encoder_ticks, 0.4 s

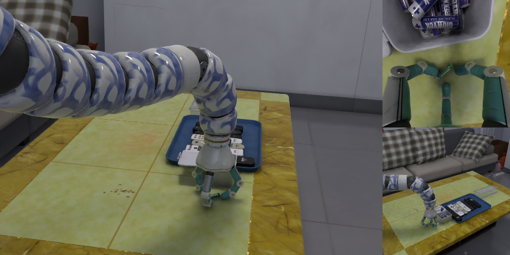R joints 67 16 -22 8 153 30 -80, 707 -590 2, 0 0 -100, -66 -75 0, 36, tips 0 -26 133, 23 13 133, -23 13 132. Torso joints 350. Camera -333 -673 594, 92 13 -36, 15 -99 4
2806,2232,1799,2143,3786,2391,1135,36,0,-26,133,23,13,133,-23,13,132,350

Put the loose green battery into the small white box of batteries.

2806,2233,1800,2140,3790,2389,1137,36,0,-27,133,23,13,133,-23,13,132,350
